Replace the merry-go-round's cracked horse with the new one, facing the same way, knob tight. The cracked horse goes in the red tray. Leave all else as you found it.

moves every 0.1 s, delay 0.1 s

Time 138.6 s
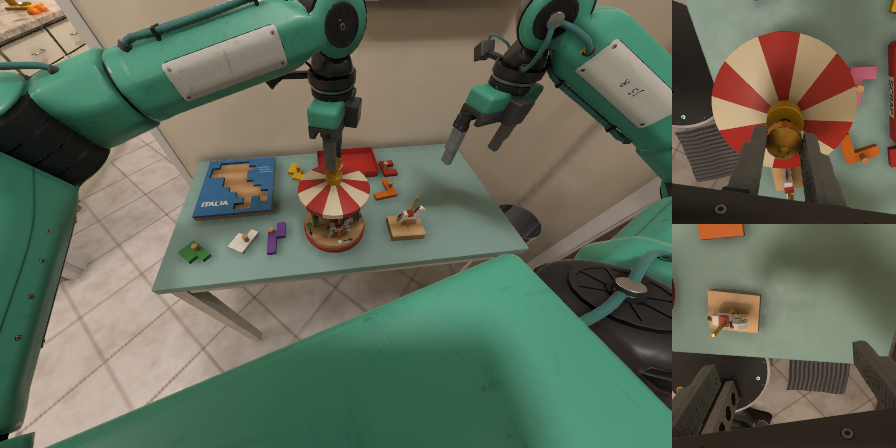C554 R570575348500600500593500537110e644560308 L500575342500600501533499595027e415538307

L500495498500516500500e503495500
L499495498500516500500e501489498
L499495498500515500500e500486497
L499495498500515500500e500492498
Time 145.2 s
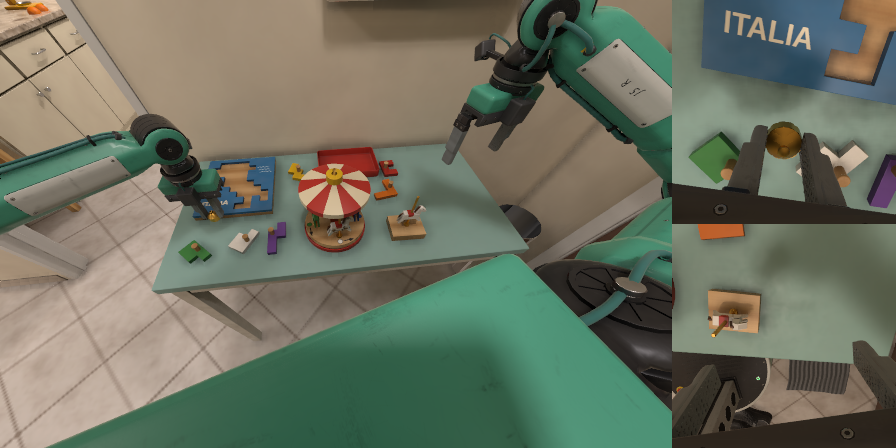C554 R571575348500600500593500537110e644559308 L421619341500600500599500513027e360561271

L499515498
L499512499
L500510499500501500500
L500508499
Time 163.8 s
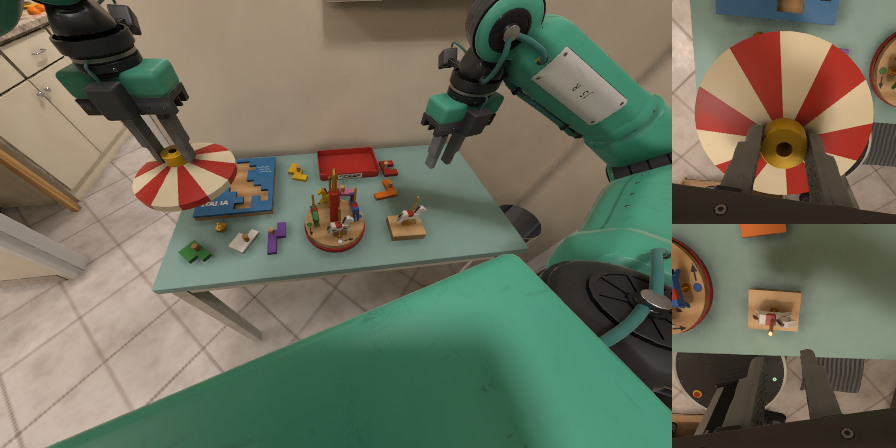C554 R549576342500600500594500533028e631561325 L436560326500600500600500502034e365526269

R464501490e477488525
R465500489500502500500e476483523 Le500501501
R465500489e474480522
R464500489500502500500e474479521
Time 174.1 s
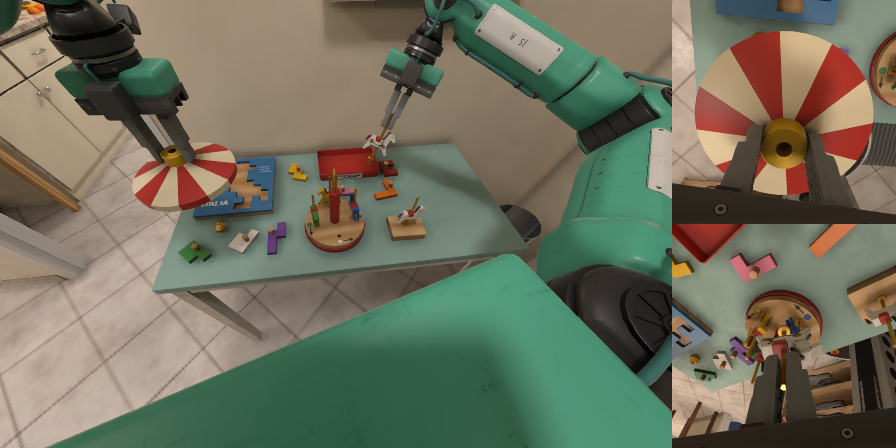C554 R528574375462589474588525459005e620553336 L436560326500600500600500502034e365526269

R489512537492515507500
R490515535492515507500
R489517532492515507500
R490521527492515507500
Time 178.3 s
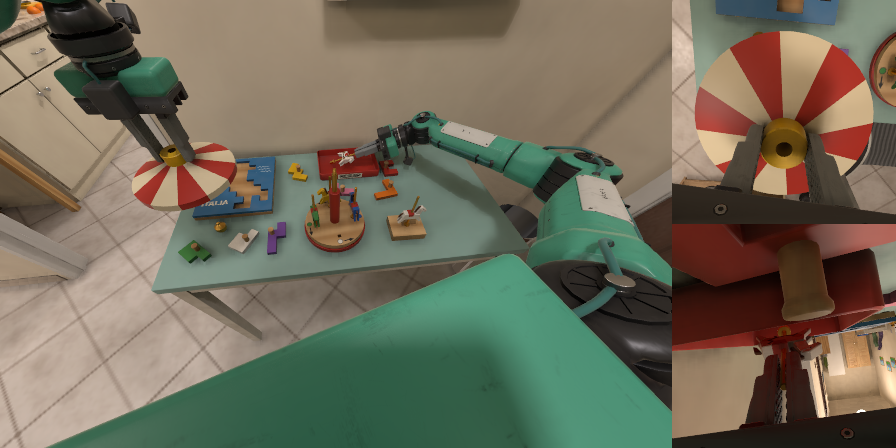C554 R517619408409541500500500400005e620580332 L436560326500600500600500502034e365526269

R499502499
R499501499
hold
R500499499
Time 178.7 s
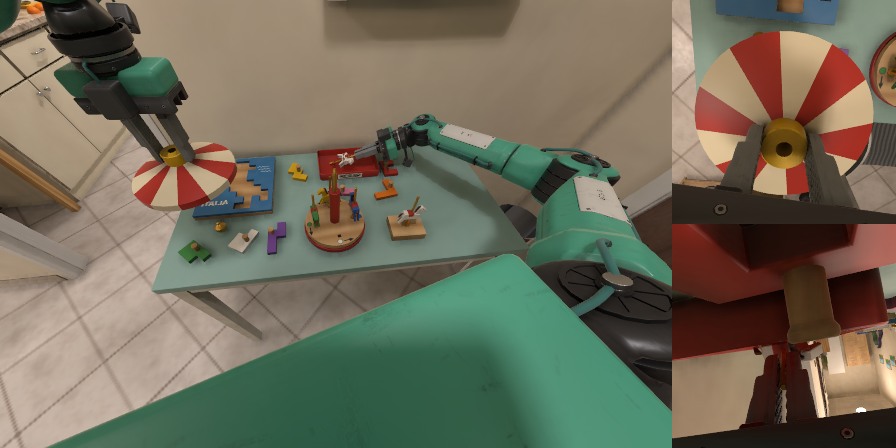C554 R517620408409541500500500400005e620581332 L436560326500600500600500502034e365526269

R500499499500500501500
hold
hold
R499499499501500500519
hold
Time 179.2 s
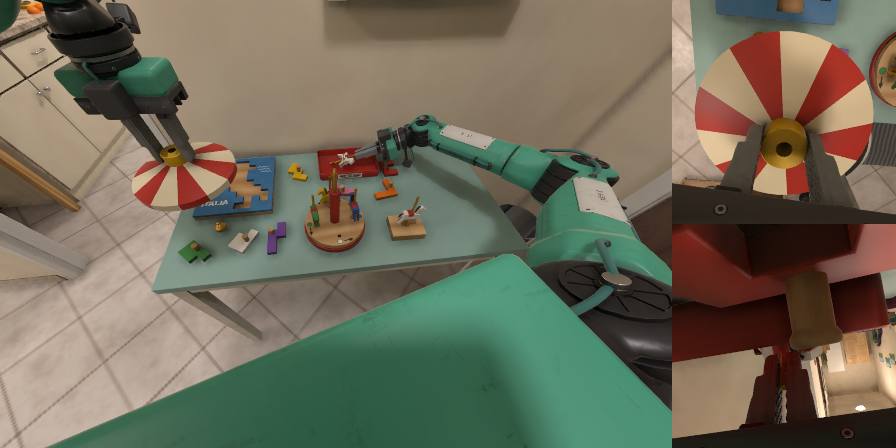C554 R517620408408540500500500400005e620582332 L436560326500600500600500502034e365526269

hold
hold
hold
hold
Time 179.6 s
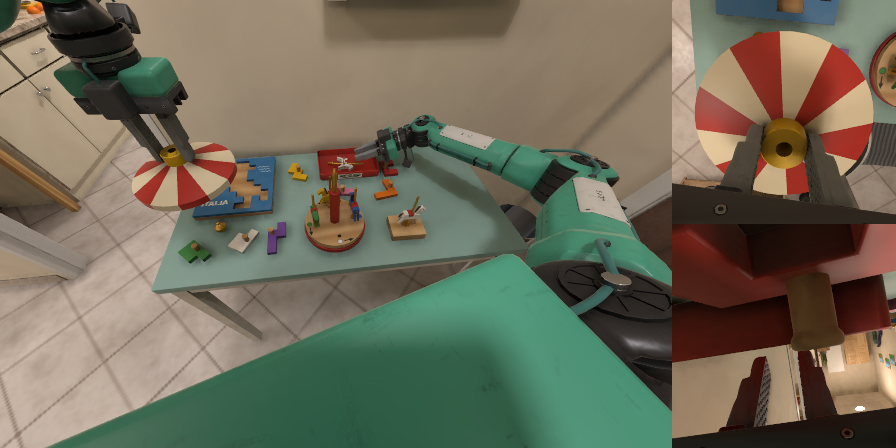C554 R517620408408540500500501400024e620582332 L436560326500600500600500502034e365526269

hold
hold
R500498499
hold
R499498499
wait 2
R500498499
R500496499
R501494498501499499500
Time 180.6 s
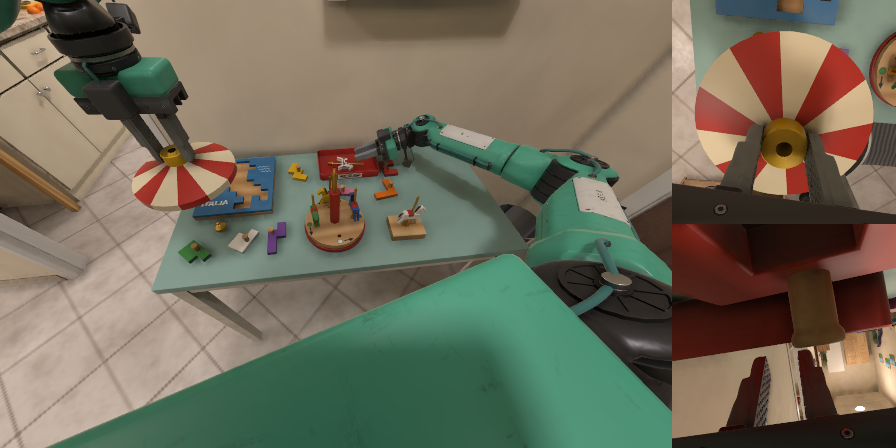C554 R517620408408540500500501400024e620581332 L436560326500600500600500502034e365526269

R501492497502497498500
R501490497503494496500
R501487497505492495500
R502485497506491494500
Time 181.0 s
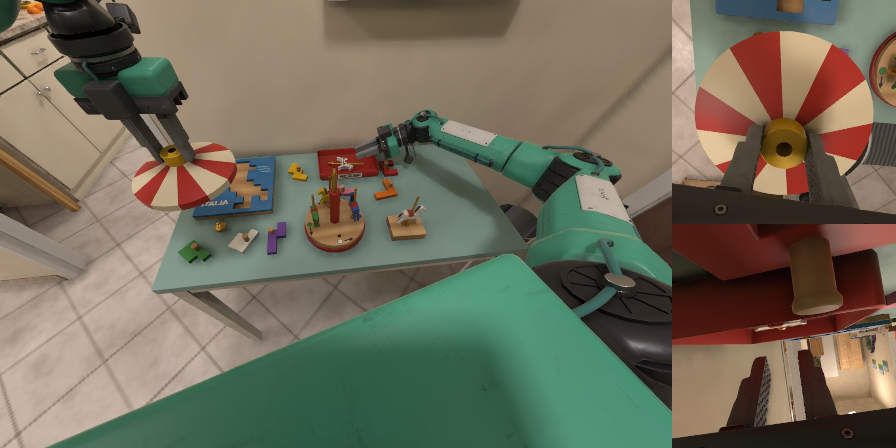C554 R518616408410544496507504400024e619579334 L436560326500600500600500502034e365526269

R503484497507490494500
R503482496508488493500
R503481494508488493500
R504478493508489493500e494485508
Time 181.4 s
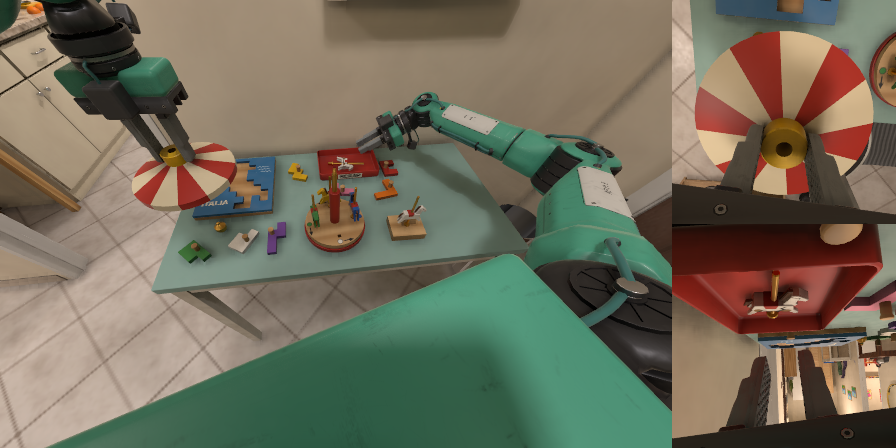C554 R519610407416553487523513404024e617575336 L436560326500600500600500503034e365526269

R505476492507489493500e495483507
R507474491507488493500
R507475488508488493500
R508476484508488493500
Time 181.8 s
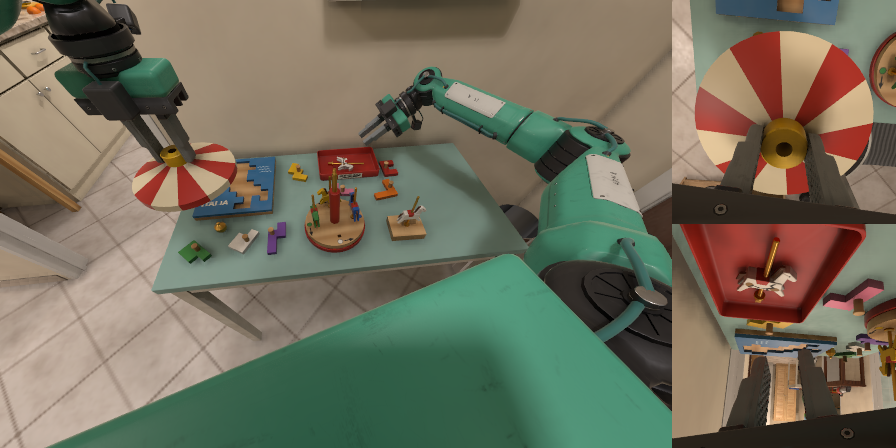C554 R522600403425563480541520411024e617568338 L436560326500600500600500503034e365526269

R510476481507489493500
R511477478507489493500
R511479475508488493500
R511482471508488493500
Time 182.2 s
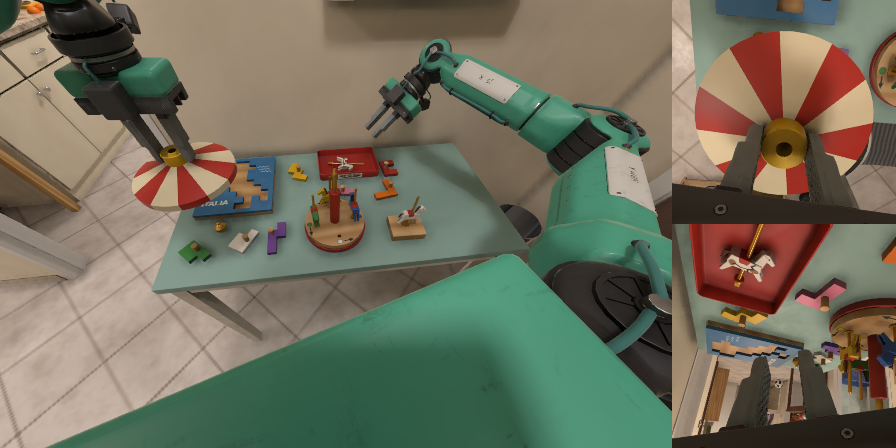C554 R526591395436573476557525422024e620563336 L436560326500600500600500502034e365526269

R511484468507488493500
R511487467507489493500
R511490467507489493500
R512493467507488493500
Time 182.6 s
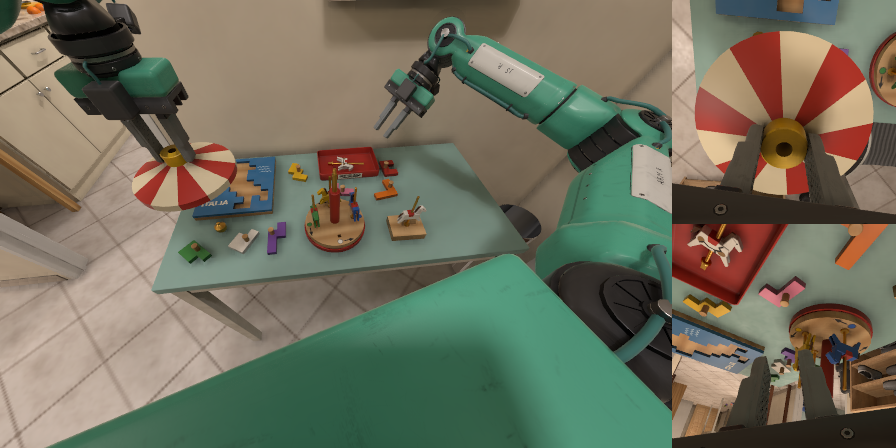C554 R531585382448582475572526436024e625559331 L436560326500600500600500502034e365526269

R513493467507488493500
R513492467507488493500e511493490
R512491467507488493500e510492489
R511492468507488493500
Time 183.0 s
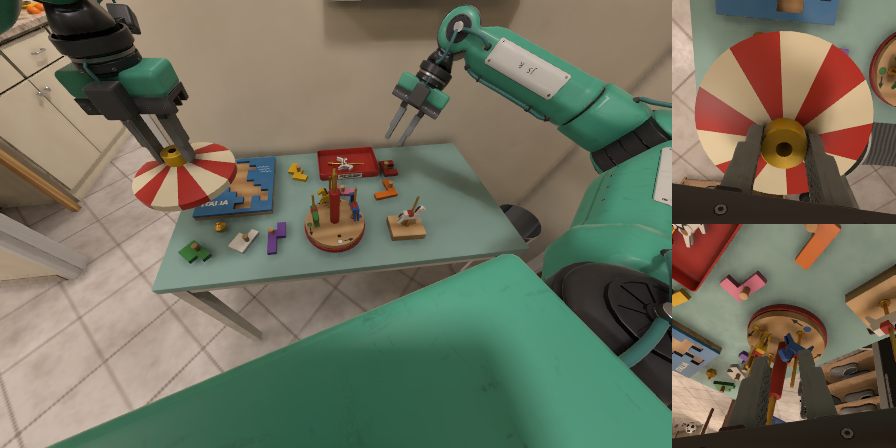C554 R537583369461589476584525452024e630557326 L436561326500600500600500502034e365526269

R511494469507489493500
R510494470507489493500
R511494470507488493500
R511495472507488493500
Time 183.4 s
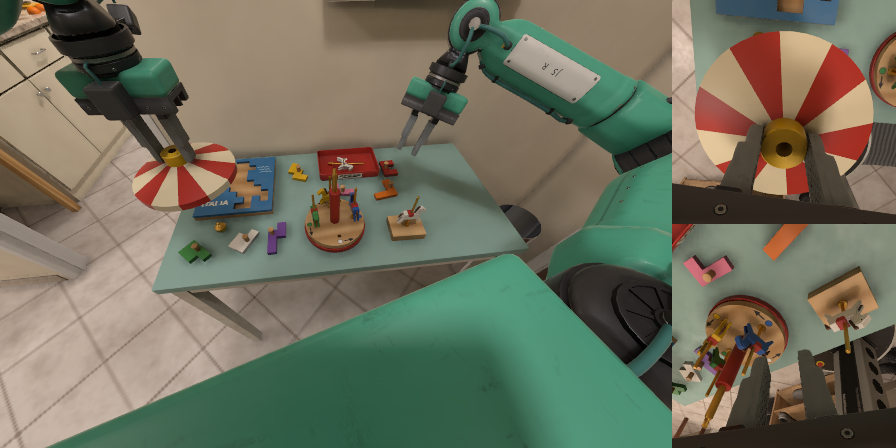C554 R542580356474595481593520470024e634555322 L436560326500600500600500502034e365526269

R510498474507489493500
R509503476507489493500
R508508478507488493500
R507513484507488493500
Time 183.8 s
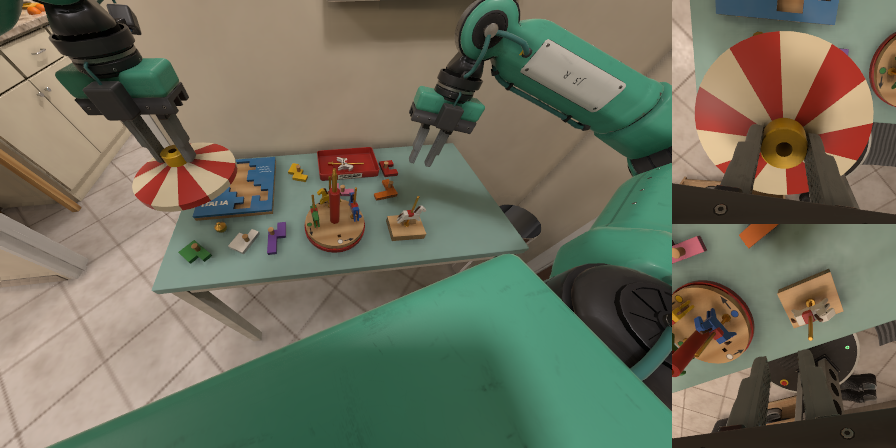C554 R546580345487598489599512489024e636555319 L436560326500600500600500502034e365526269

R506516489507489493500
R504516493506490494500
R502516495505492495500
R501514497504494497500
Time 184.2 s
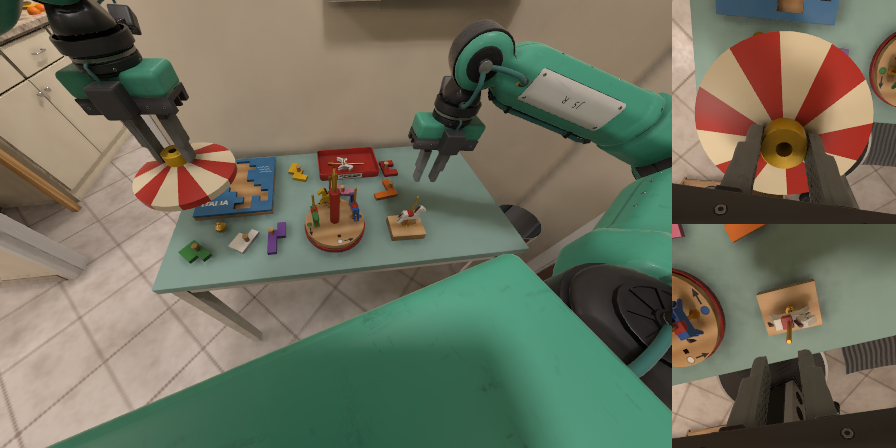C554 R549587342497600497600503505024e637556319 L436560326500600500600500502034e365526269

R501512498503496498500
R501509498
R500507498
R499504499
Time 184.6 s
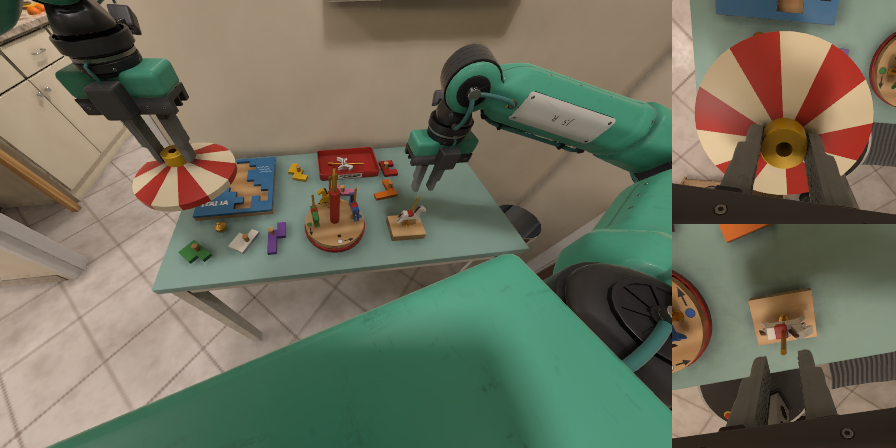C554 R549593341500600501599500510024e637557318 L436560326500600500600500502034e365526269

R499502499
hold
hold
hold
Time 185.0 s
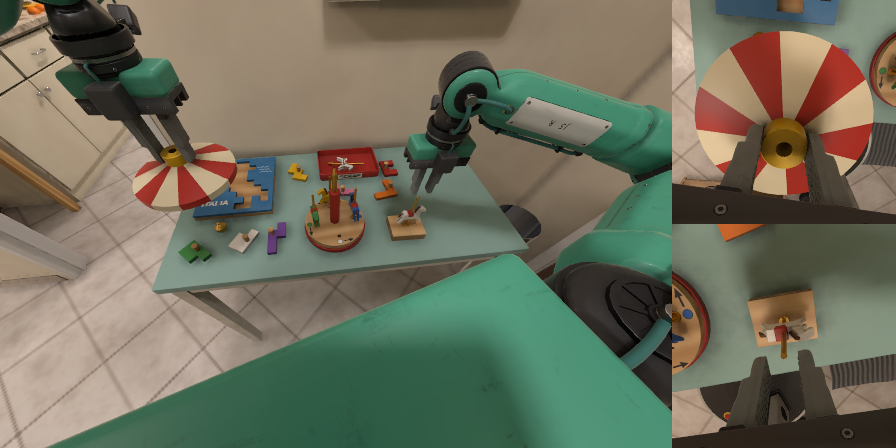C554 R549594341500600500599500510024e637557318 L436560326500600500600500502034e365526269

R499500499500500500494
R500502499
R500505499
R499508498
